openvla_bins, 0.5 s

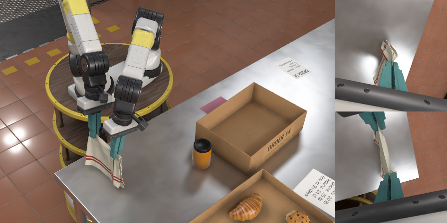R -254 77 1619, -8 89 45, -74 26 -63, 3. L -174 139 1551, -22 79 58, -74 25 -62, 3. Camera 1281, 1 -76 -65

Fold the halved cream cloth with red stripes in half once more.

171 123 173 111 115 144 2 170 123 173 109 114 144 3
